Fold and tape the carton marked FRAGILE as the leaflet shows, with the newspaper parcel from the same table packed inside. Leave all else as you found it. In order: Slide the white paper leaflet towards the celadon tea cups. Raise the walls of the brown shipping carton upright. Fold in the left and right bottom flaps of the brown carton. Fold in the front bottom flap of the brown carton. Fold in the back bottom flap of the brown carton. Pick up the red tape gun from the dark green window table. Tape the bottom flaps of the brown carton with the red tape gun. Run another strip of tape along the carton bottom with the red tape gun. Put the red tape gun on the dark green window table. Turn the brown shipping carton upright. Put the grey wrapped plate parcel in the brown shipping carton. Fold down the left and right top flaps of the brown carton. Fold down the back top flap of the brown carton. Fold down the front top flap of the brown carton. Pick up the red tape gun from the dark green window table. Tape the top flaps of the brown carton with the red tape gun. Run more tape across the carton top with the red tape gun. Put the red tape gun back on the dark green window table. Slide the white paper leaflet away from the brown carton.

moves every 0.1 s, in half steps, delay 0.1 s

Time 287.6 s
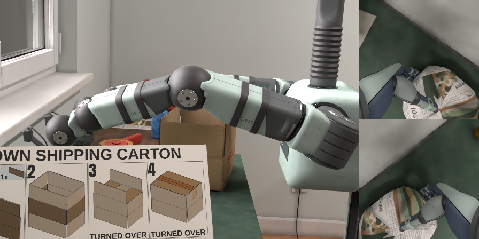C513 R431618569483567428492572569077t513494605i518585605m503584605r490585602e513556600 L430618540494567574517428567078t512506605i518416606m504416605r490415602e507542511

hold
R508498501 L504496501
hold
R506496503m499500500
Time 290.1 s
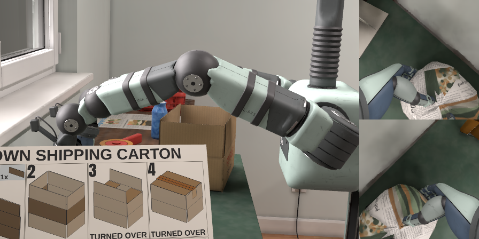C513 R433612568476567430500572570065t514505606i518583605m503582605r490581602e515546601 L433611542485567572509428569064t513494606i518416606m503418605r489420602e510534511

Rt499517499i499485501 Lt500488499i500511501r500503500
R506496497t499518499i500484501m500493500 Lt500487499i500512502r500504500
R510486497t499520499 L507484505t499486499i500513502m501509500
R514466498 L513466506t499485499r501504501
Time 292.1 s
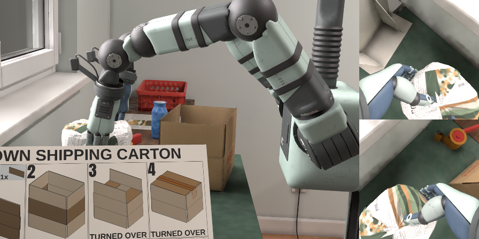C513 R459574563475567430500572569062t514507606i518582605m503581605r490579602e534511612 L458574537485566573510427568062t513493605i518418606m503419605r489422602e538503499

R564466486t500539490m501487499r501493500 L563466494
R567470484t500540490i500471499 L566468492m500514499
R567470482t500541489i500470499 L566468492t500468493i499522501m500513499
R565470482 L563470494t500465492i499523501m500514499
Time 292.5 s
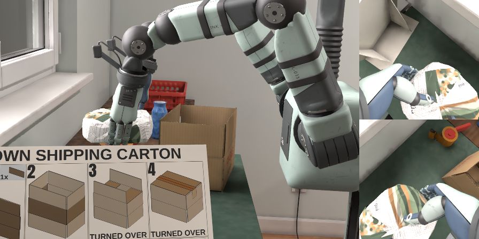C513 R472568561475567430500573569061t514507606i518581605m503581605r490579602e542505617 L471568534485566573510427568061t513492606i518418606m503419605r490422602e550498493

R552476485 L551476496i499524501m501514499
L526486501t500467493i500522501
L507494507496500499500t500471495i500520501m501512499
R501500496 Lt499475497i500518502m501511500r500505500
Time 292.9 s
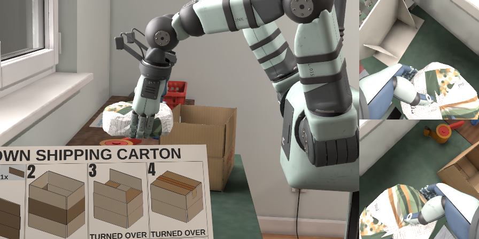C513 R480564559475567430500573569061t514508606i518581605m503581605r490579602e545503619 L480564533485566574509427568061t513492605i518418606m503419605r489421602e555497490

Lt499478498i500516502m501510500
L503496506t499478497 B499498499
Lt500469494i500522501m501514499r501506500 B496490497
Lt501461490i499527501m501516499r501508500 B492480495
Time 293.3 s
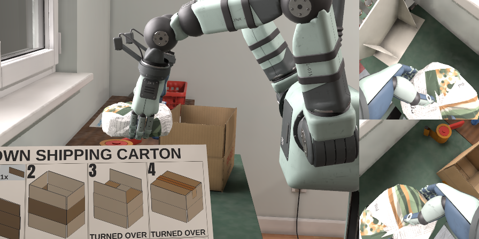C513 R480564560475567430500572569060t514508606i518582605m503581605r490579602e546503621 L479564533485566573509427568062t513492606i518417606m503419606r489421602e556497492

Lt501460489i499528500m501517498 B488469492
Lt501459488i499530499m501518498 B485460488
Lt501461489i499529499 B482452486
Lt500465491i500525500m501516498r501507500 B479446484
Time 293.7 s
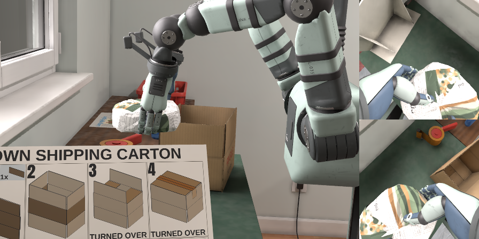C513 R487564578473567430502573569060t514508606i518582605m503581605r490579602e556503639 L485564551487566574511427567060t513491605i518418606m503419605r489421602e561497509

Lt499473495i500520501m501513499r501505500 B477443483
Lt498481497i500515501m501510499r501504500 B476440482
Rt498540489m501486499 Lt497490499i500509501m501507499r500503500 B476439482
Lt497495500i500507501m501506500r500502500 B476440483
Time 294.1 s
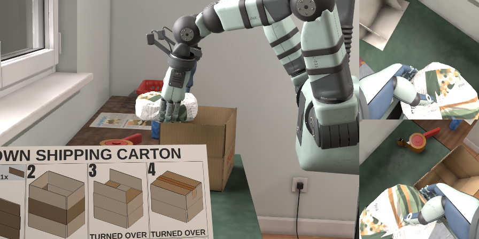C513 R500564608470567432506573568060t514508606i518581605m503581605r490579602e572503666 L497564582491566574514427567062t513493605i518418605m503419605r490421602e571497537

Lt497498500i500505501m501505500 B478444484
Lt498495500i500506501m501506500 B480449485
Lt499486499i500511501m500509499r500504501 B483455487
Lt500474497i499518501m500512499r501505501 B486463489
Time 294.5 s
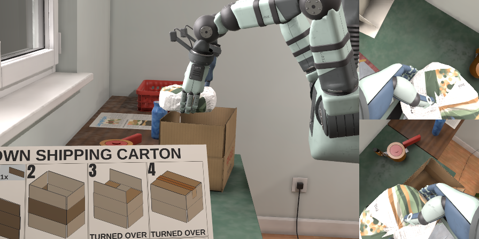C513 R514564636466566433509573568060t513508606i518581605m503581605r490579602e587503689 L510564610495567574518427566064t512494605i518417605m504419605r489421602e580497560

Rt498533493i499475500m501489499r501494500 Lt500469495i499522501m500514499r501506501 B489472492
Rt497524497i499481501m501492500r501495500 Lt500471495i499520501r501505500 B493483495
Ri499480501 Lt500474496i500519501m501513499 B497493497
Rt499538491i499472499m500487499r501493500 Lt500477497i500517501m501512499r500504500
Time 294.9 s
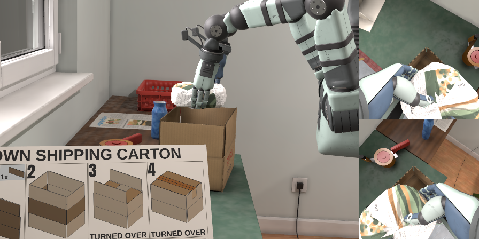C513 R519564648465567434511573568061t513507606i518582605m503581605r490579602e593503698 L515564622496567575519427566061t512492605i518418605m503419605r489421602e584497569

R509496493t499541490i499471499m500486499 Lt499482498i500514501m501511499
Rt500542488i499469498m500484499 Lt499485499i499512502m501509500r500503500
Ri499469498 Lt499487500i499511502
Lt499489500m501509500r501503500
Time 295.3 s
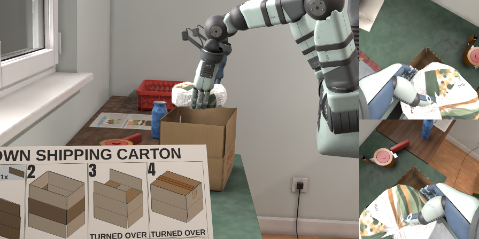C513 R520564648465567434511573568060t513508606i518581605m503580605r490579602e594503698 L515564622496566575519427566063t512493605i518417605m503418605r489420602e584497569

Lt499487499i500513501
Rt499538490i499471499m501486499 L505496507t500476496i500518501m501513499r501505500
Rt498534492i499474499m501487499 Lt502462490i499527500m501517498r501507500
Rt497525496i500479500m501490499r500495500 Lt502463491i499526500
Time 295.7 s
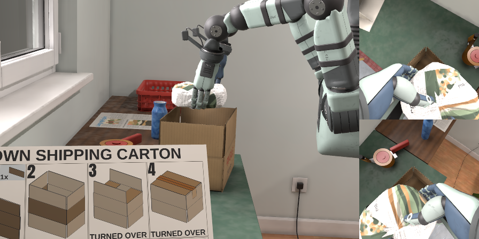C513 R520564648465567434510573568060t513508606i518581605m503580605r490579602e594503699 L515564622496567575519427566062t512492605i518417605m503419605r489421602e584497569

Rt496516499i500484501m501493500r500497500 Lt501469494i499523501m501515499
R504508497504496501500t496508500i500489501m501496500r501498500 L505504511t500477496i500518501m501512499r500505500
R506516497t497518498i500484501m501493500r501497500 L506512513t499485499i500513502m501510500r500504500
R509518495504494501500t499534493i499476500m501489499r501495500 L508516515496502503500t499492500i500510502m501508500r500503500
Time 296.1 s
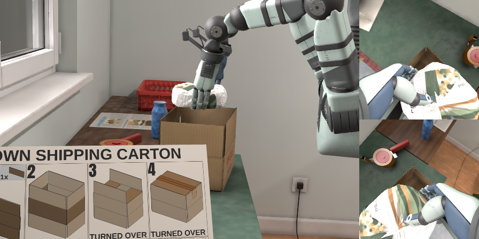C513 R520566648465567434510572569062t513506606i518581605m503581605r490579602e594503699 L516566622496567575519427566062t512492605i518417605m503419605r489420602e584497569

R509520495t500543488i499470498m501485498r500493500 L506516515t499496500i499507501m501507500r501502500
R507528493i499469498 L505522511t499499500i499506501m501506500
R505538493t498538490i499470498 L503530508t500492500i499510502m501509500r501504501
R503542492t497533493i500474499m501487499 L501534510t501480498i499517502m501513499r500506501
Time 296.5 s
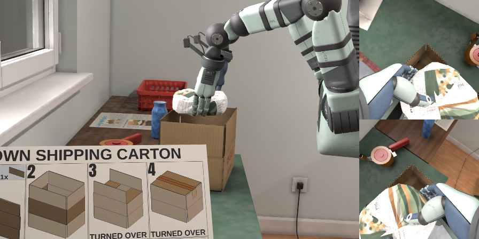C513 R521571648466567434509572569060t514508605i518581605m503580605r490578602e592505701 L516571622496567574520428567064t512493605i518415605m503417605r490419602e582498569

R503542494t496526495i500479500m501490499r501495500 L503536510t502468494i499525501m501517499r500507501
R504542497t495517498i500484501m501493500r501497500 L504536513t502467493i499526500m501518498
R504538499t494511499i500487501m501495500 L506534513t502469494i499525501
R502522496t495507500i500489501m501496500r501498500 L505520511t502473495i499521501m501515498r501506500
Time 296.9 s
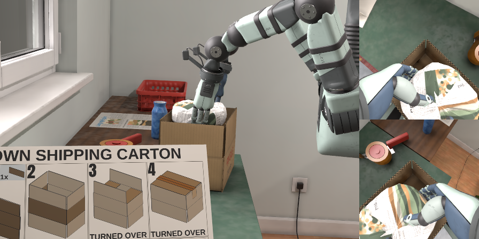C513 R521580649466567434509572569062t514506605i518581605m503581605r490579602e589507703 L516580623496567574520428566061t512491605i518417605m503418605r489420602e578499569

Rt496506500i500490501r500498500 Lt501480497i500517501m500512499r501503500
Rt496511500i500488501 Lt501488499i500512501m500509499r501502500
Rt497521498i500483501m500492500r500497500 Lt500493500i500509501m501507500r500502500
R503504494t498531495i499478500m500489499r501495500 L503502510t500498500i499506501m501506500r500501500
